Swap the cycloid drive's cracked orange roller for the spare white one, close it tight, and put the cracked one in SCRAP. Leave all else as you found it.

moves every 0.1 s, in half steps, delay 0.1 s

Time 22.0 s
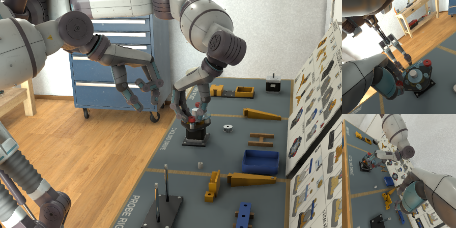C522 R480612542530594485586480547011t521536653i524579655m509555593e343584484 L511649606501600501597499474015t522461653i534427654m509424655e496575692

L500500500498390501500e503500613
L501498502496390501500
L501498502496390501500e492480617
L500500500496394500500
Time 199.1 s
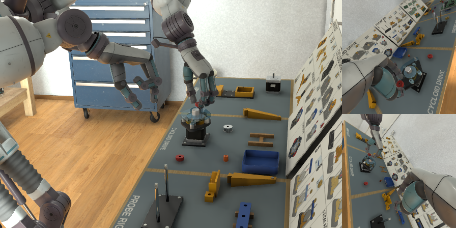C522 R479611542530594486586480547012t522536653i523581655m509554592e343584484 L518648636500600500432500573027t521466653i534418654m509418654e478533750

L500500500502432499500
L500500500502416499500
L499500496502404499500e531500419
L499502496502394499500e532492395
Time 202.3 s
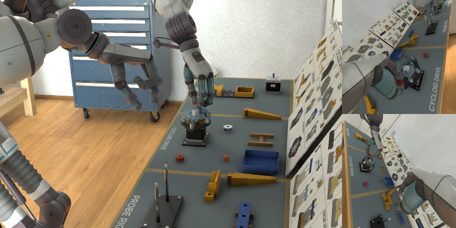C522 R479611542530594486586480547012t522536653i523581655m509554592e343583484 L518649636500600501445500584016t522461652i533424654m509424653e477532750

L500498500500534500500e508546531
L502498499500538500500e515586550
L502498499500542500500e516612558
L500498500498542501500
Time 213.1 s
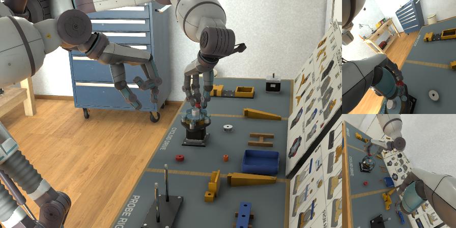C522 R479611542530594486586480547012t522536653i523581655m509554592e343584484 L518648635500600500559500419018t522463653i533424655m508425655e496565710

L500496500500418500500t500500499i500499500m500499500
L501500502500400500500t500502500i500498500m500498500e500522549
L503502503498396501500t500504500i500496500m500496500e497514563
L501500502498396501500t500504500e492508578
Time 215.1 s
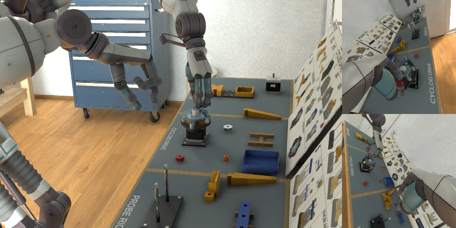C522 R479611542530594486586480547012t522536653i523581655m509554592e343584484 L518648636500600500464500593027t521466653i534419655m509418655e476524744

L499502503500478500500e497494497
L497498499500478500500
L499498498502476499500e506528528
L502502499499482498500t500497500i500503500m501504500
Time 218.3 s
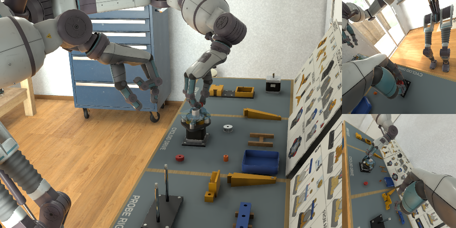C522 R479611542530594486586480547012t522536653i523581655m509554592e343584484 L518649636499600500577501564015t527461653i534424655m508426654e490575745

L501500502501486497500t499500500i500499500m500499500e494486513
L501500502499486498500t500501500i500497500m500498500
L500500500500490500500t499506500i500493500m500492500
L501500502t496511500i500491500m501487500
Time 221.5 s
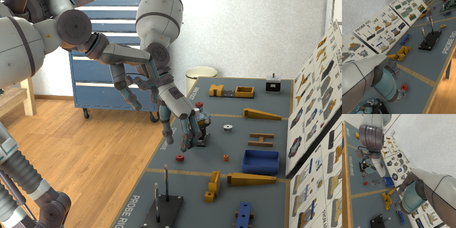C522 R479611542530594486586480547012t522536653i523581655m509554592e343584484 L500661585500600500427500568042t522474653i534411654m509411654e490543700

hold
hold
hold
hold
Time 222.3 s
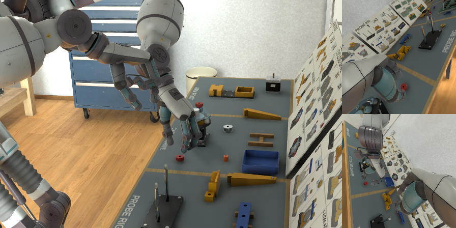C522 R479611542530594486586480547012t522536653i523581655m509554592e343584484 L500662585500600500427500568042t522474653i534411654m509411654e492546702

L502528499
L502534499
L502532499e505524492
L502524499e503516492
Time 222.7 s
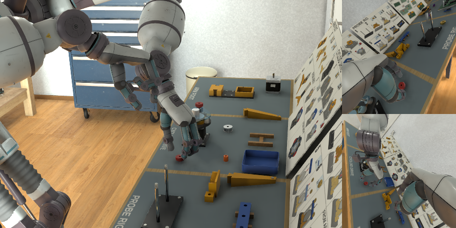C522 R479611542530594486586480547012t522536653i523581655m509554592e343584484 L501667585500600500427500568042t522474653i534411654m509411654e493551701

L500516500e502512495
L500510500
hold
L500502500
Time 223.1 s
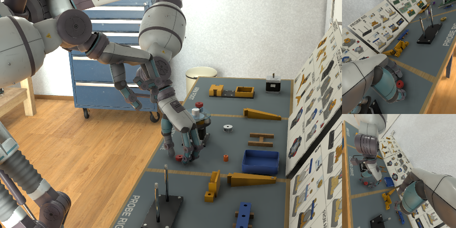C522 R479611542530594486586480547012t522536653i523581655m509554592e343584484 L501671585500600500427500568042t522474653i534411654m509411654e493554700

Lt499500500
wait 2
Lt500497500i500503500m500503500
Lt500495500i500504500m500505500
Li500504500m500505500
Lt500495500i500504500m500505500
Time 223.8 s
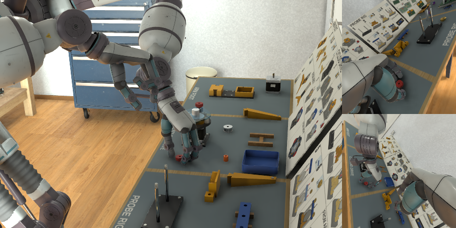C522 R479611542530594486586480547012t522536653i523581655m509554592e343584484 L501671585500600500427500568037t522472653i534414654m509415654e493554700

Lt500495500i500504500m500505500
Lt500495500i500504500m500505500
Lt500494500i500504500m500505500
Lt500494499i500504500m500505500
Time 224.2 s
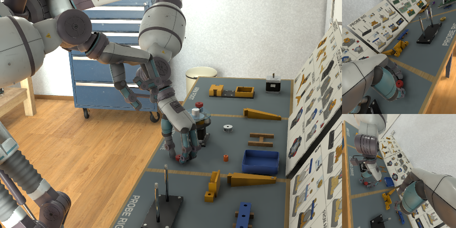C522 R479611542530594486586480547012t522536653i523581655m509554592e343584484 L501671585500600500427499568028t522468654i534419654m509421654e493554700

Lt500493499i500505500m500505500
Lt500494500i500505500m500505500
Lt499500500i500505500m500501500
Li500505500
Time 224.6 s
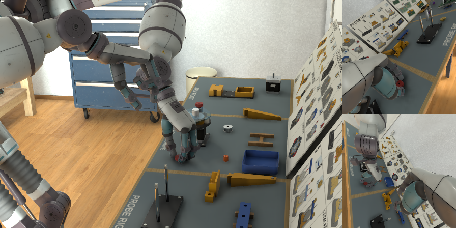C522 R479611542530594486586480547012t522536653i523581655m509554592e343584484 L501671585500600500427500568019t522464654i534424655m509426655e493554700

Lt500493498i500502499m500503498
Lt501484496i499504498m500508497
Lt502475493i498508497m499511496
Lt503474492i498510496m499512495
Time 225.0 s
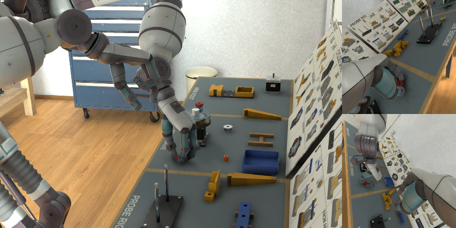C522 R479611542530594486586480547012t522536653i523581655m509554592e343584484 L501671585500600500427500568016t521463653i534426654m509426654e493554700

Lt502476493
hold
Li498510497
hold
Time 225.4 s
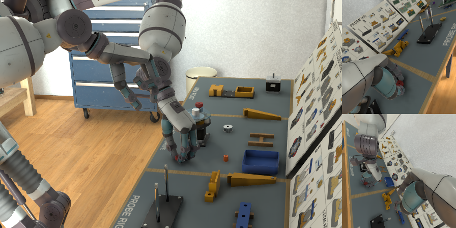C522 R479611542530594486586480547012t522536653i523581655m509554592e343584484 L501671585500600500427500568015t522462653i534426654m509426655e493554700

hold
hold
L500498500
L500490500500496500500
L502478499500488500500
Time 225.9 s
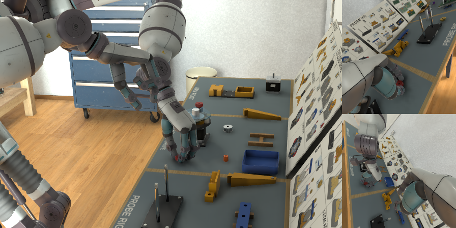C522 R479611542530594486586480547012t522536653i523581655m509554592e343584484 L501671585500600500427500568015t522462653i534426654m509426655e493554700

L502458499500468500500e501500502
L501442502500446500500e502508495
Re502498499 L501432504500426500500e495488470
L502430506502410499500e487472439
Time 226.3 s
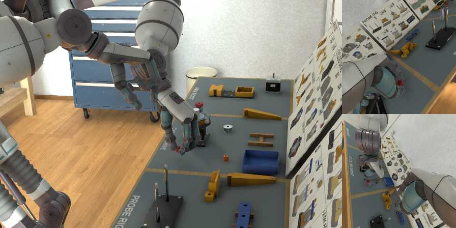C522 R479611542530594486586480547012t522536653i523581655m509554592e343583484 L501663585500600500413500549015t522461653i534426654m509426655e493554700

L504424505504404499500e482466425
L505426507504402499500e481468428
L511442522504400500500e484482436
L518458536504400500500e488490451
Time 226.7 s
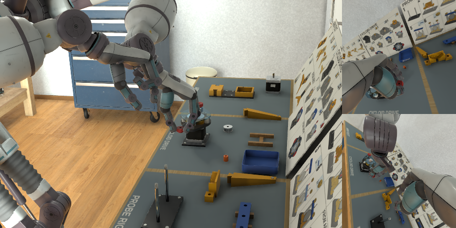C522 R479611542530594486586480547012t522536653i523581655m509554592e343584484 L502647587500600498402499482015t522461653i534426654m509426655e491548688

L526478552504400500500e489492461
L530492561504402500500e497504482
L529500559504414500500e504518494
L526506550504430500500e507522502
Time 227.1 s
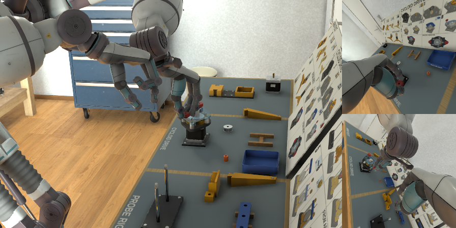C522 R479611542530594486586480547012t522536653i523581655m509554592e343583484 L507641597500600498440499420015t522461653i534426654m509426655e489547682

L517512534503452501500
L509514518502474499500
L503518507503490501500
L501510502
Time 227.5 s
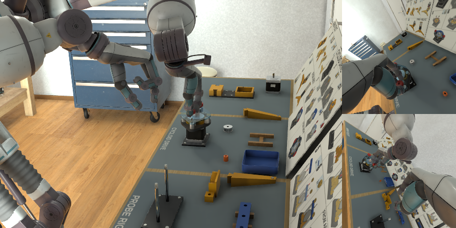C522 R479611542530594486586480547012t522536653i523581655m509554592e343583484 L510643605500600499474499403015t522461653i534426654m509426655e491551683

L501506502
hold
hold
hold
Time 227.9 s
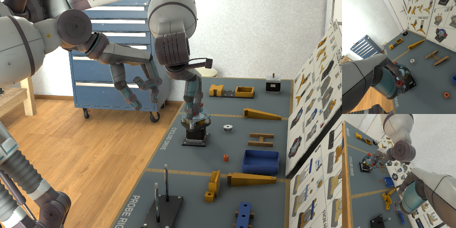C522 R479611542530594486586480547012t522536653i523581655m509554592e343583484 L510645605500600500475500403015t522461653i534426654m509426655e491552683

hold
L502502499
L502504499
L500504500
L500504500
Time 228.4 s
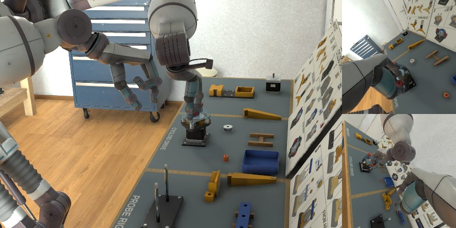C522 R479611542530594486586480547012t522536653i523581655m509554592e343583484 L511645605500600500475500403015t522461653i534426654m509426655e491553683

L500506500
L500506500
L500506500
L500506500
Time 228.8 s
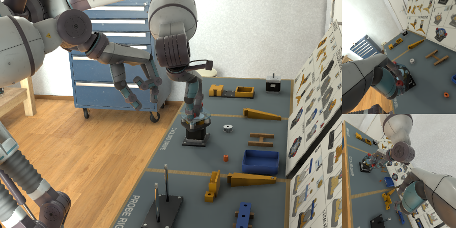C522 R479611542530594486586480547012t522536653i523581655m509554592e343583484 L511646605500600500475500403015t522461653i534426654m509426655e491553683

L500508500
L500506500
hold
hold
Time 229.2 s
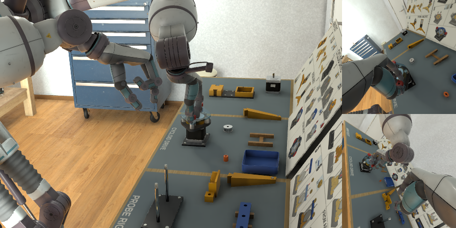C522 R479611542530594486586480547012t522536653i523581655m509554592e343583484 L511647605500600500475500403015t522461653i534426654m509426655e491554682

L500502500t502478493
L500504500t502480494m500511496
L500504500t501481495i498509497
L500504500t501482495m499510496
L500504500t501483495i498508497m499508496
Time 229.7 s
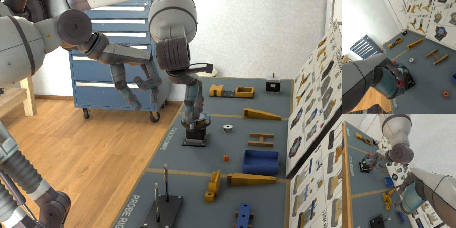C522 R479611542530594486586480547012t522536653i523581655m509554592e343583484 L511648605500600500475500403016t522462654i534426654m509427655e491555682

L500504500500508500500t501485496i499507498
L500504500500544500500t500486496i499506498m500507497e499480520
L500504500500582500500t500485496
L498504501498600501500t500484495i499507498m500508497e499462554
L498504501498604501500
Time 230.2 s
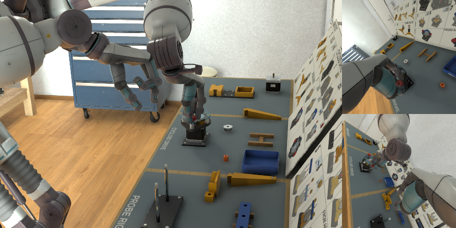C522 R479611542530594486586480547012t522536653i523581655m509554592e343583484 L511648605500600501446500416016t522462653i534426654m509426654e491551686

L498504501497604499500e499468582
L498502501497604499500
L498502501498604501500e498486601
L498504501498604501500
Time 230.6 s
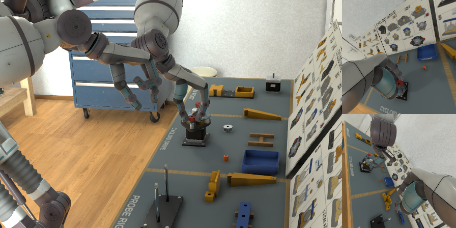C522 R479611542530594486586480547012t522536653i523581655m509554592e343583484 L511648605500600501403500477015t522462653i534426654m509426655e491544702

L498504501496604501500e494502607
L498502501496602501500
L498502501496590501500e490502575
L498504501496580501500
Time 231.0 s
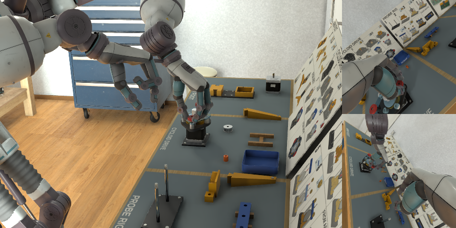C522 R479611543530594486586480547012t522536653i523581655m509554592e343583484 L511648605500600501414500551015t522462653i534426654m509426655e490543723

L496504501499572503500e486470518
L496502501499558503500e486462497
L498502501499544503500
L500502500498540501500
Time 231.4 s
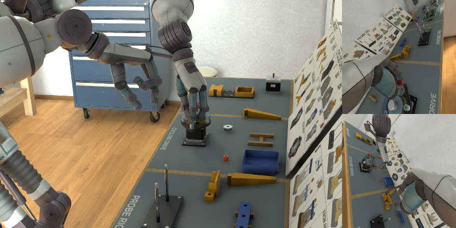C522 R479611542530594486586480547012t522536653i523581655m509554592e343583484 L511648605501600501452499588015t522462653i534426654m509426655e487538727

L500502500498540501500e513548527
L500502500498542501500e523600549
L500502500499546503500e525626553
L500502500499550503500
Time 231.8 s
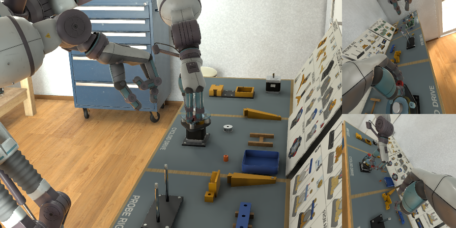C522 R479611542530594486586480547012t522536653i523581655m509554592e343583484 L511648605501600500480500598015t522462653i534426654m509426655e489547733

L500502500501552502500
L500502500500556500500
L500502500500566500500
L502502499501576502500e515564456
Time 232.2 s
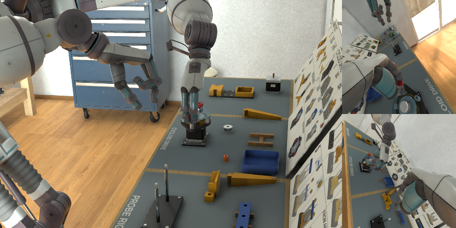C522 R479611542530594486586480547012t522536653i523581655m509554592e343583484 L511648605501600500520500598015t522462653i534426654m509426655e492568737

L502502499503584501500
L502502499502594499500e516538413
L502502499502600499500i498508497
L502502499504602500500e509512385
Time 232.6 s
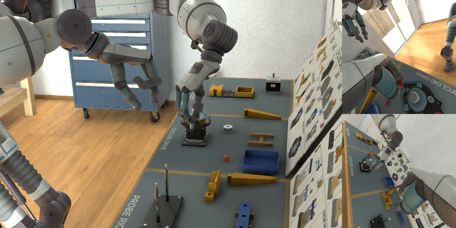C522 R479611542530594486586480547012t522536653i523581655m509554592e343583484 L511648605501600499574500568015t522462653i534426655m509426655e495580724

L501502497504604500500e504494378
L501502497504604499500e498478385
L502502499505602496500e495476393
L502502499505602496500
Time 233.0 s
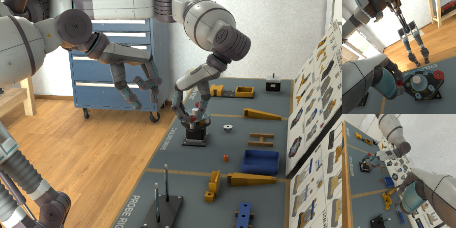C522 R479611542530594486586480547012t522536653i523581655m509554592e343583484 L511648605499600498600501497015t522462653i534426654m509426655e497581701

L502502499505602496500e491480420
L501502497503602497500e487448434
L500502500503576497500e490446452
L500500500505536496500
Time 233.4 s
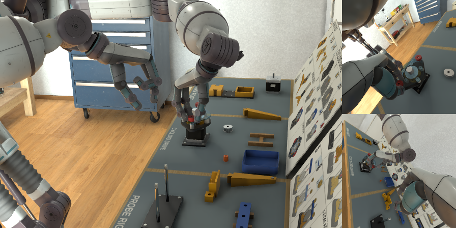C522 R479611542530594486586480547012t522536653i523581655m509554592e343583484 L511649605499600498570500429015t522462653i534426654m509426655e495575686

hold
L502502499
Lt500485496
Lt500493498i499504499m500504498
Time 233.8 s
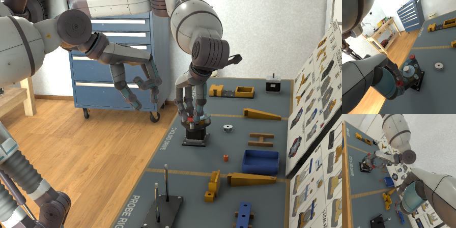C522 R479611542530594486586480547012t522536653i523581655m509554592e343583484 L511648605500600500558500418015t522462653i534426654m509426655e494571683

L502502499500498500500t500501500i500499500m500501500
L502500499m500499500
L502496499500498500500
L502494499500470500500t500501500i500499500m500499500e502502510
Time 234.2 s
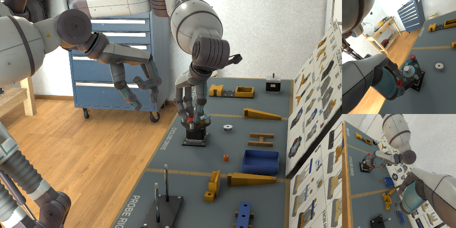C522 R479611542530594486586480547012t522536653i523581655m509554592e343583484 L511648605500600500559500419019t522464653i534424654m509425655e494571683

L500496500499426498500i500499500m500499500
L501498502500398500500t500504500i500496500m500497500e510518554
L501500504499390503500t500503500m500497499e511512573
L503498501498388501500t500501500i500497500
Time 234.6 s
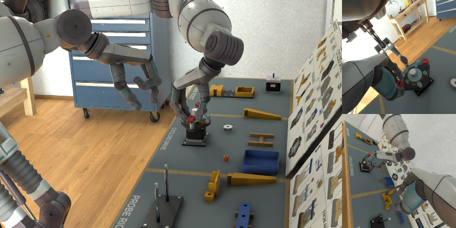C522 R479611542530594486586480547012t522536653i523581655m509554592e343583484 L511648605501600501593499463024t522466653i534421654m509422655e495573689

L501498502498388501500t500499500m500497500e507504607
L499498503496388501500i500499500e502494617
L499498503496388501500m500498500e496484622
L499500503496392501500e489476616
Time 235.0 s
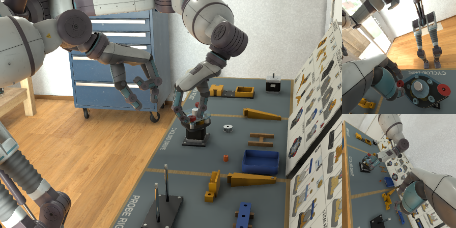C522 R479611542530594486586480547012t522536653i523581655m509554592e343583484 L511648605501600502590498544027t522466653i534419654m509419655e496573709

L500496500494396500500t499500500e483456601
L498498501494406500500
L496496501494420500500e479434557
L496500501496428500500
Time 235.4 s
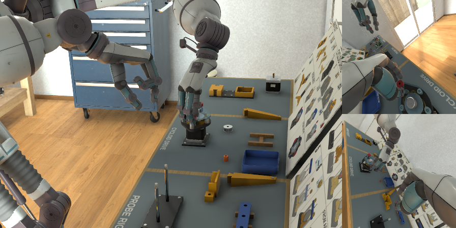C522 R479611542530594486586480547012t522536653i523581655m509554592e343583484 L511648605500600502537498593027t521466653i534419655m509418654e493564729

L500498500497436499500
L497498499497456499500e480420488
L498498501497474499500
L501502502500482500500
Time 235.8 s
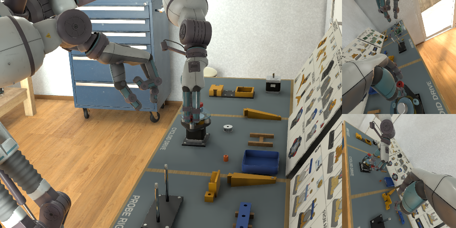C522 R479611542530594486586480547012t522536653i523581655m509554592e343583484 L511648605500600500497500600027t521466653i534419655m509418654e489546731

L501502502500484500500e487452477
L500500500500484500500
L497498499500484500500
L499500498500484500500
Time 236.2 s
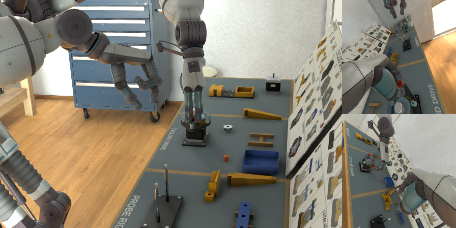C522 R479611542530594486586480547012t522536653i523581655m509554592e343583484 L511648605499600500485500599027t521466653i534419655m509418654e486536726

L500500500499484498500
L501500502499484498500
L500500500502482499500
L500500500502482499500e469440437
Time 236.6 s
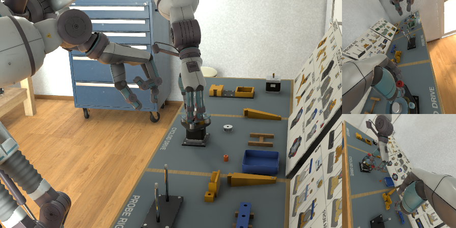C522 R479611542530594486586480547012t522536653i523581655m509554592e343583484 L511648605500600499473501596027t521466653i534419655m509418654e482524717

L500498500502484499500e474456454
L497502503501484502500e485476473
L496502501501478502500e511518524
L503498501500470500500
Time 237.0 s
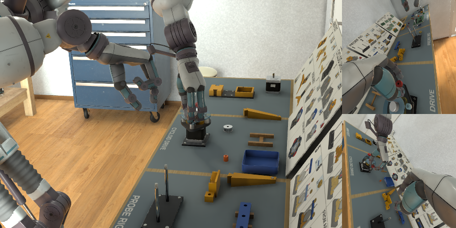C522 R479611542530594486586480547012t522536653i523581655m509554592e343583484 L510648605499600500460499592027t521466653i534419655m509418654e477515708

L505500502499466498500
L504498499499468498500
L499498498499468498500e511524513
L499500496502468499500
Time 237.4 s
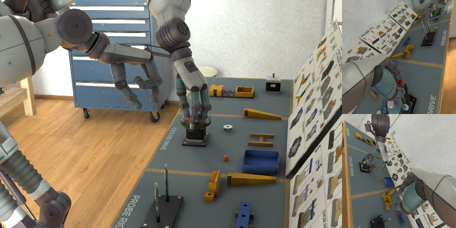C522 R479611543530594486586480547012t522536653i523581655m509554592e343583484 L511648606499600500439500579027t521466653i534419655m509418654e482525718

L499500496502460499500
L499500498500436500500e510516477
L501502502500412500500e507510441
L500502500502398499500e501498409
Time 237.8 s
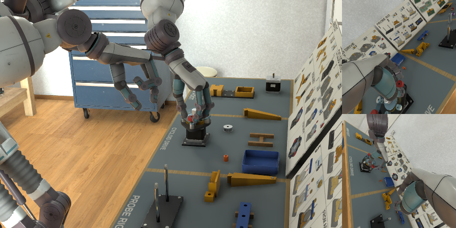C522 R479611542530594486586480547012t522536653i523581655m509554592e343583484 L511647605499600500417500556027t521466653i534419655m509418654e484528716

L499500496504392499500
L499500496504392499500e506524399
L499502496504394499500e528578429
L500502500504394500500e533600442
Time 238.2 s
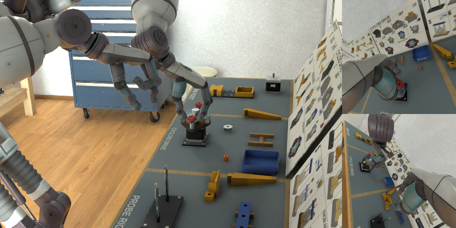C522 R479611542530594486586480547012t522536653i523581655m509554592e343583484 L511647605500600498404500471027t521466653i534419655m509418654e485530698

L501506504505392502500
L500504500505390502500e501542425
L497502497504396500500i500501500m500501500e494526429
L497504497504432500500i500505500m500505500
